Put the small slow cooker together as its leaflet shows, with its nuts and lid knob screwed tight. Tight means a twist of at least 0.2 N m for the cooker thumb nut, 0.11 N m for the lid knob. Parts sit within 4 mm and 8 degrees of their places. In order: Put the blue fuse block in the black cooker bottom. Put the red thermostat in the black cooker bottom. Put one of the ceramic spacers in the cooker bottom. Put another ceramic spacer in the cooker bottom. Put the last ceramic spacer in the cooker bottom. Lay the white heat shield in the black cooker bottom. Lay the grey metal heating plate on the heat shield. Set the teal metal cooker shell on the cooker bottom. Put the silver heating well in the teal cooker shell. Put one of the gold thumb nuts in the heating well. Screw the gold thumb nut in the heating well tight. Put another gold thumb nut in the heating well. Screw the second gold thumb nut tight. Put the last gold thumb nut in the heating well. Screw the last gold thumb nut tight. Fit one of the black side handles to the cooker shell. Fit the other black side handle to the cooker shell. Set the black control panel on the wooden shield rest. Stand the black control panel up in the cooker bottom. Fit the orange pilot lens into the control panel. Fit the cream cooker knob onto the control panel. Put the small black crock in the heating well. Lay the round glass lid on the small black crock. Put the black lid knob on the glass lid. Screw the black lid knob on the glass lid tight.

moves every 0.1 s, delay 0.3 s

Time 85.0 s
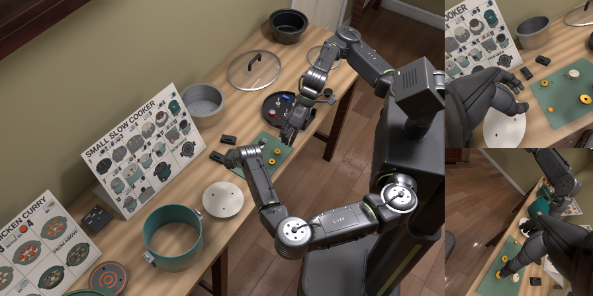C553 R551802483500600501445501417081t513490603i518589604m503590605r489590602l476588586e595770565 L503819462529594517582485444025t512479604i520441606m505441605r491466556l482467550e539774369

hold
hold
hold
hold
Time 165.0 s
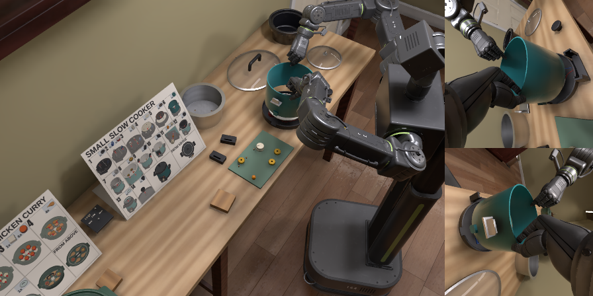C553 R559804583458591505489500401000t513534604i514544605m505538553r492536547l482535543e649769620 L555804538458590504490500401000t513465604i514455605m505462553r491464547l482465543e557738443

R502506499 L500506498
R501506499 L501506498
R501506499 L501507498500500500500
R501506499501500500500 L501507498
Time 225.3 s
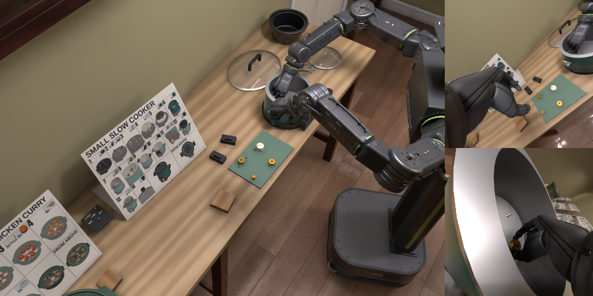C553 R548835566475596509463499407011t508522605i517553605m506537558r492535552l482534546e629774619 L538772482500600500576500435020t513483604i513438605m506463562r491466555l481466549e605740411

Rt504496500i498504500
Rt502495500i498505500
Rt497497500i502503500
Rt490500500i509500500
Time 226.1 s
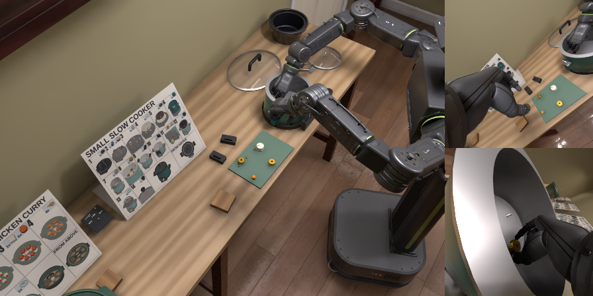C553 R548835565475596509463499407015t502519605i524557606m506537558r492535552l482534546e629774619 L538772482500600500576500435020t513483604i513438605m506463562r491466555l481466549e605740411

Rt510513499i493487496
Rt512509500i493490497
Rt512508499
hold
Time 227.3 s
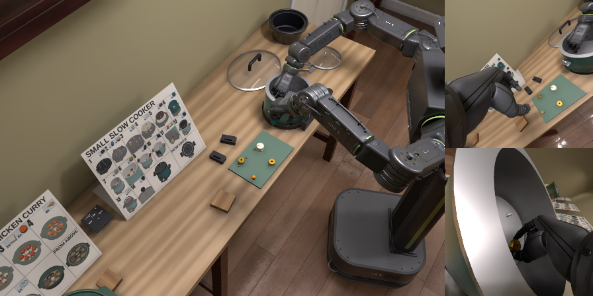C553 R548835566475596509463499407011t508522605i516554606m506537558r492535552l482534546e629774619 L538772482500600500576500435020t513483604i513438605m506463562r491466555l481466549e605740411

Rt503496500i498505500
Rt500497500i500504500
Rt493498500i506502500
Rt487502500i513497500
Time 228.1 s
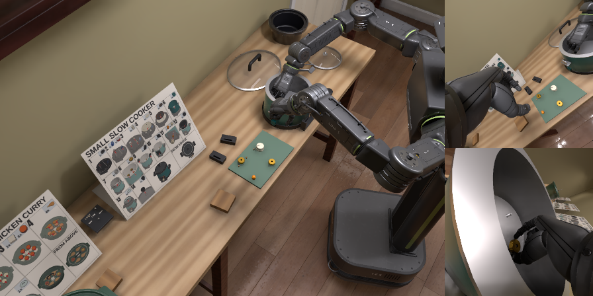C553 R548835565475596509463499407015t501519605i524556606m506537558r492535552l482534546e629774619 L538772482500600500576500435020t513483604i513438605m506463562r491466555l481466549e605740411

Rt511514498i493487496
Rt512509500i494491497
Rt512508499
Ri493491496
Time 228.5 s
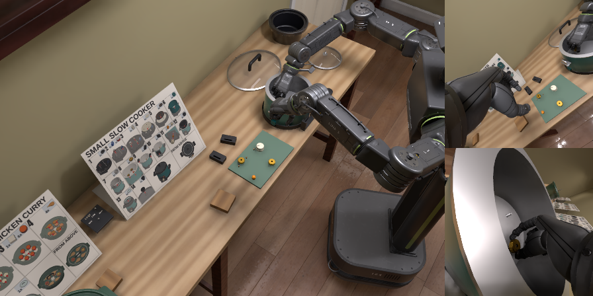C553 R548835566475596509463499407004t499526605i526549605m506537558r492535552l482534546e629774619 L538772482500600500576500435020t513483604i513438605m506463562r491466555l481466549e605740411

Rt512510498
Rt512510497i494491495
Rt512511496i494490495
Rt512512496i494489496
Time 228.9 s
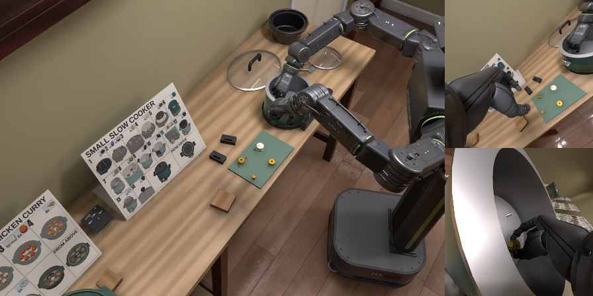C553 R548835565475596509463499407007t503524605i522551605m506537558r492535552l482534546e629774619 L538772482500600500576500435020t513483604i513438605m506463562r491466555l481466549e605740411

Rt511513496
hold
Rt504499500i497502500
Rt503496500i498505499
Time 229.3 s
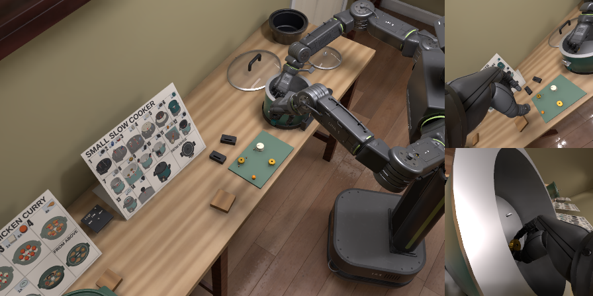C553 R548835566475596510463500407012t510521605i515554606m506537558r492535552l482534546e629774619 L538772482500600500576500435020t513483604i513438605m506463562r491466555l481466549e605740411

Rt502495500
Rt496497500i504503500
Rt489501500i510499500
Rt485505500i514495500
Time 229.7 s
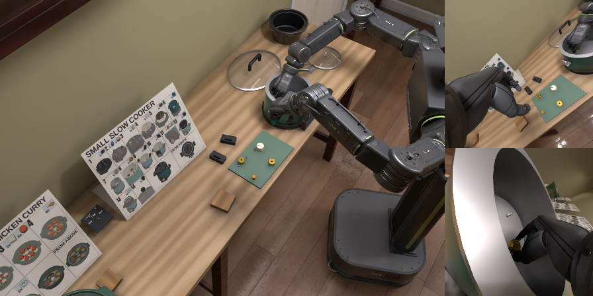C553 R548835565475596509463499407017t514518605i512558605m506537558r492535552l482534546e629774619 L538772482500600500576500435020t513483604i513438605m506463562r491466555l481466549e605740411

Rt487508500i512493500
Rt495509500i504492500
Rt505512500i497489498
Rt510514499i492486496
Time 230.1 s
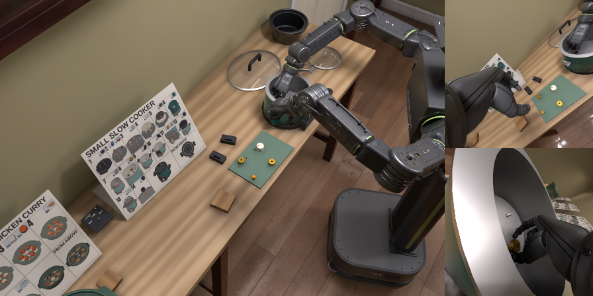C553 R548835565475596509463499407013t499520605i526555605m506537558r492535552l482534546e629774619 L538772482500600500576500435020t513483604i513438605m506463562r491466555l481466549e605740411

Rt513509500i494490497
Rt512508499i494491497
Ri494491496
Rt512509498i494491496
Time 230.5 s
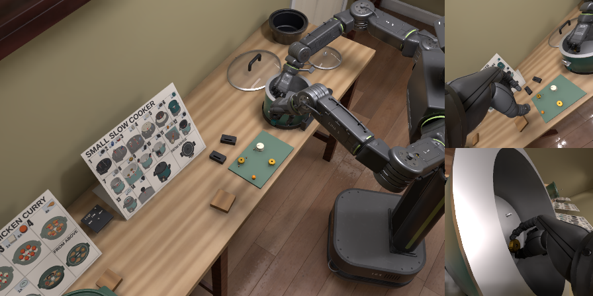C553 R548835566475596509463499407004t500526605i525549605m506537558r492535552l482534546e629774619 L538772482500600500576500435020t513483604i513438605m506463562r491466555l481466549e605740411

Rt511510497i494491495
Rt512511497i494490496
Rt512512496i494490495
Rt511513496i495489496
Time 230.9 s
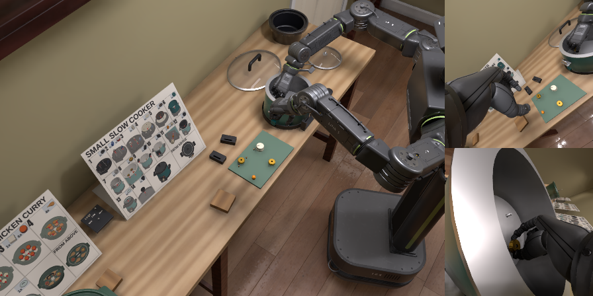C553 R548835565475596509463499407008t504523605i521551605m506537558r492535552l482534546e629774619 L538772482500600500576500435020t513483604i513438605m506463562r491466555l481466549e605740411

Rt510514496
Rt505500500i498501500
Rt504497500i499503500
Rt503495500i499505500
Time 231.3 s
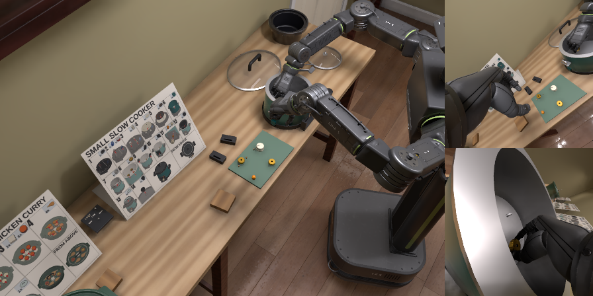C553 R548835566475596510463500407012t511521605i513554605m506537558r492535552l482534546e629774619 L538772482500600500576500435020t513483604i513438605m506463562r491466555l481466549e605740411

Rt498497500i501503500
Rt491499500i507501500
Rt485504500i513496500
Rt486507500i514494500
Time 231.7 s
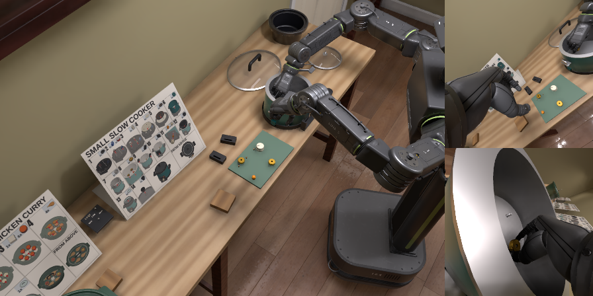C553 R548835565475596509463499407018t514517605i513559605m506537558r492535552l482534546e629774619 L538772482500600500576500435020t513483604i513438605m506463562r491466555l481466549e605740411

Rt492508500i508493500
Rt502511499i500490498
Rt509513499i494487497
Rt510513499i492487496
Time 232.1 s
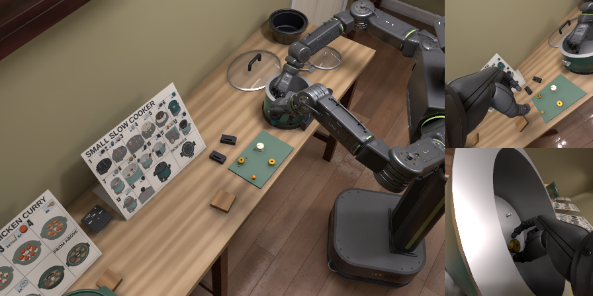C553 R548835565475596509463499407011t498522605i528553606m506537558r492535552l482534546e629774619 L538772482500600500576500435020t513483604i513438605m506463562r491466555l481466549e605740411

Rt511508500i493491497
Rt512508499
Rt512509498i494491496
Rt512510497
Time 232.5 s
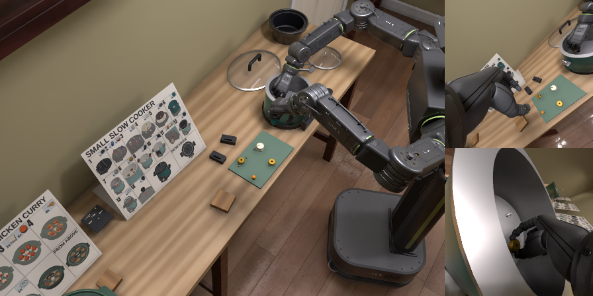C553 R548835566475596509463499407005t500526605i524549605m506537558r492535552l482534546e629774619 L538772482500600500576500435020t513483604i513438605m506463562r491466555l481466549e605740411

Rt511511497i494491495
Rt511512496i494490495
Rt511513496i494489495
Rt511514496i497488496
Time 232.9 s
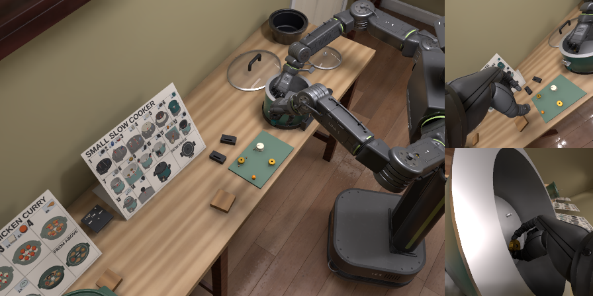C553 R548835565475596509463499407009t505523605i521552606m506537558r492535552l482534546e629774619 L538772482500600500576500435020t513483604i513438605m506463562r491466555l481466549e605740411

hold
Rt504498500i499502500
Rt503495500i498505500
Rt501495500i499505500
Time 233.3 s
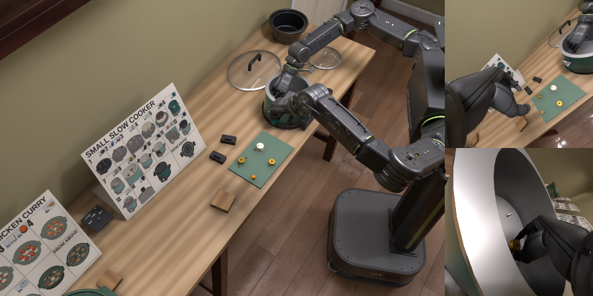C553 R548835566475596510463500407012t511521605i514554605m506537558r492535552l482534546e629774619 L538772482500600500576500435020t513483604i513438605m506463562r491466555l481466549e605740411

Rt495498500i505503500
Rt488502500i512498500
Rt484506500i514494500
Rt488508500i510492500
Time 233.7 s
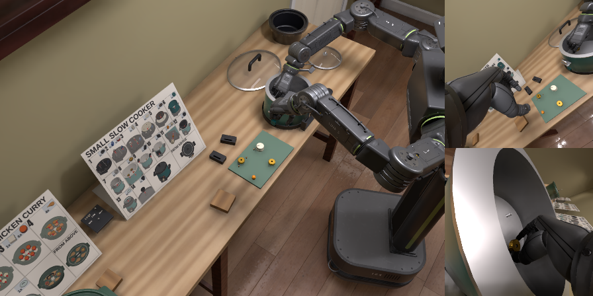C553 R548835565475596509463499407019t513517605i514559605m506537558r492535552l482534546e629774619 L538772482500600500576500435020t513483604i513438605m506463562r491466555l481466549e605740411

Rt497510500i503491499
Rt507512499i496488497
Rt511514499i493487496
Rt512509500i493491497
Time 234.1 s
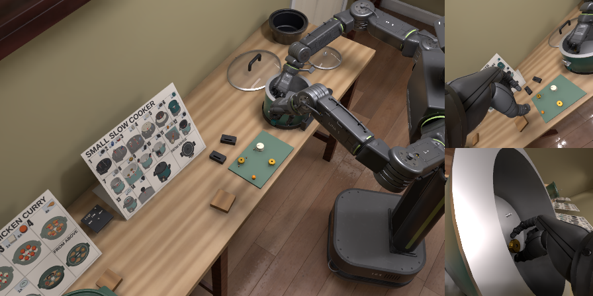C553 R548835565475596509463499407008t497524605i528551605m506537558r492535552l482534546e629774619 L538772482500600500576500435020t513483604i513438605m506463562r491466555l481466549e605740411

Rt511508499
Rt512508498i493491496
Rt512509498i494491496
Rt512510497i494491495
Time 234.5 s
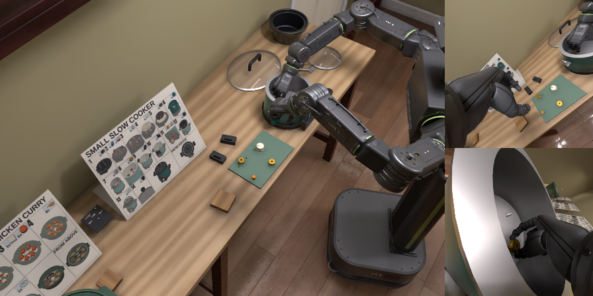C553 R548835566475596509463499407006t501525605i524550605m506537558r492535552l482534546e629774619 L538772482500600500576500435020t513483604i513438605m506463562r491466555l481466549e605740411

Ri494490496
R501499500t511513496
Rt511514496i496488496
hold
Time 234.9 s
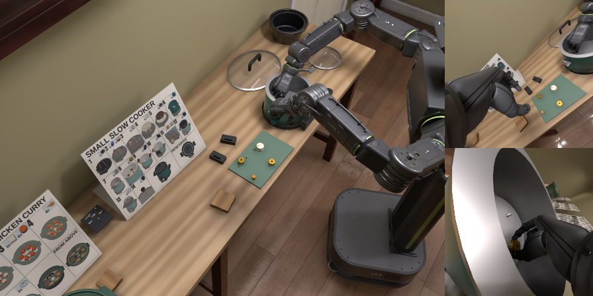C553 R548835565475596509463499407010t506522605i519553605m506537558r492535552l482534546e629774619 L538772482500600500576500435020t513483604i513438605m506463562r491466555l481466549e605740411

Rt505499500i497501500
Rt503496500i498504500
Rt503496500i499505500
Rt497497500i502503500
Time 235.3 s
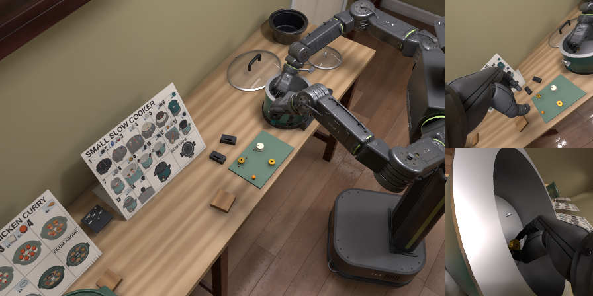C553 R548835566475596510463500407013t512521605i513555606m506537558r492535552l482534546e629774619 L538772482500600500576500435020t513483604i513438605m506463562r491466555l481466549e605740411

Rt490500500i509500500
Rt485504500i514496500
Rt486507499i513494499
Rt493509500i506492499
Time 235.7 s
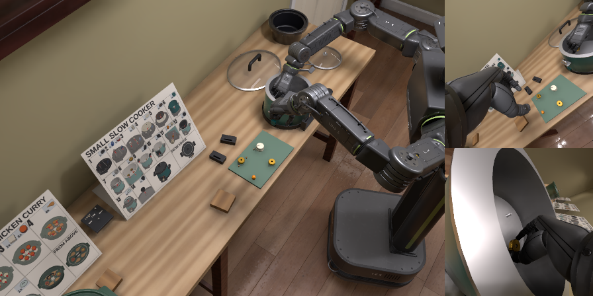C553 R548835565475596509463499407018t510517605i516559606m506537558r492535552l482534546e629774619 L538772482500600500576500435020t513483604i513438605m506463562r491466555l481466549e605740411

Rt503511500i498489498
Rt510514499i493487497
Rt513509500
Ri494491497
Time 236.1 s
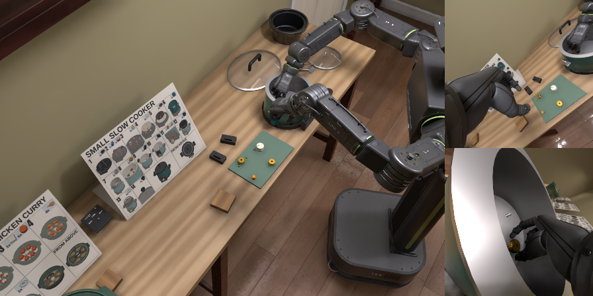C553 R548835565475596509463499407006t498525605i527550605m506537558r492535552l482534546e629774619 L538772482500600500576500435020t513483604i513438605m506463562r491466555l481466549e605740411

Rt511508499
Rt511509498i494491496
Rt511510498i494491496
Rt511510497
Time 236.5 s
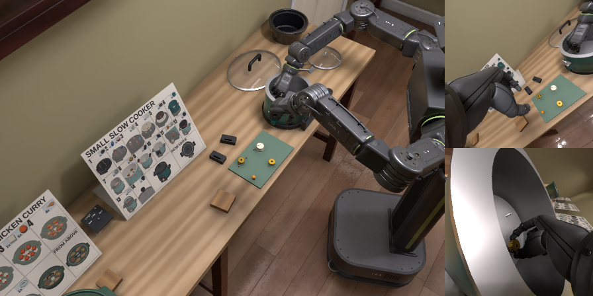C553 R548835566475596509463499407006t501525605i524550605m506537558r492535552l482534546e629774619 L538772482500600500576500435020t513483604i513438605m506463562r491466555l481466549e605740411

Ri495490496
Rt510512497i495490496
Rt510513497
Rt503500500i497501500
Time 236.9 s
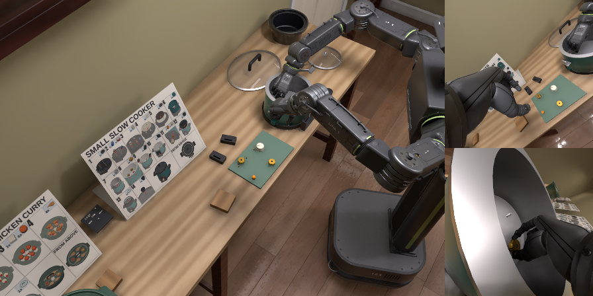C553 R548835566475596509463499407010t505523605i520552606m506537558r492535552l482534546e629774619 L538772482500600500576500435020t513483604i513438605m506463562r491466555l481466549e605740411

Rt501497500i499503500
Rt500495499i500505499
Rt499497499i502503499
Rt495500500i506501500
